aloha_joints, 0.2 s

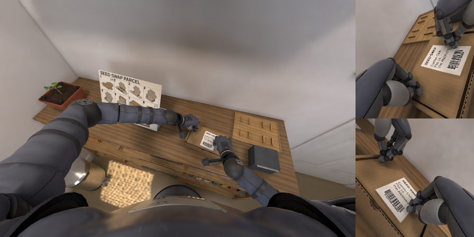R joints -18 38 -32 124 -28 -54 63, 387 -206 896, 29 -4 -96, 96 -3 29, 0, tips 15 58 118, 22 46 124, 5 49 124, -12 51 122, -27 53 110. L joints 67 17 -109 84 58 -18 21, 475 -93 899, -2 -18 -98, -41 90 -16, 0, tips 13 -57 118, 21 -43 122, 4 -51 125, -13 -51 121, -28 -53 109. Torso joints 848. Base. Head 0 56. Camera 119 1 1547, 56 0 -83, 0 -100 0
[1.170, 0.293, -1.901, 1.458, 1.010, -0.310, 0.359, 0.00, 0.013, -0.057, 0.118, 0.021, -0.043, 0.122, 0.004, -0.051, 0.125, -0.013, -0.051, 0.121, -0.028, -0.053, 0.109, -0.312, 0.665, -0.566, 2.158, -0.486, -0.948, 1.095, 0.00, 0.015, 0.058, 0.118, 0.022, 0.046, 0.124, 0.005, 0.049, 0.124, -0.012, 0.051, 0.122, -0.027, 0.053, 0.110, 0.848, 0.000, 0.000, 0.000, 0.001, 0.976]

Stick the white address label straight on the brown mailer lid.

[1.170, 0.284, -1.921, 1.439, 1.039, -0.297, 0.344, 0.00, 0.020, -0.079, 0.103, 0.019, -0.030, 0.114, 0.005, -0.039, 0.119, -0.013, -0.051, 0.121, -0.028, -0.053, 0.109, -0.351, 0.646, -0.579, 2.171, -0.532, -0.955, 1.101, 0.00, 0.020, 0.078, 0.104, 0.019, 0.030, 0.115, 0.005, 0.040, 0.119, -0.012, 0.052, 0.122, -0.027, 0.054, 0.110, 0.847, 0.000, 0.000, 0.000, 0.002, 0.976]
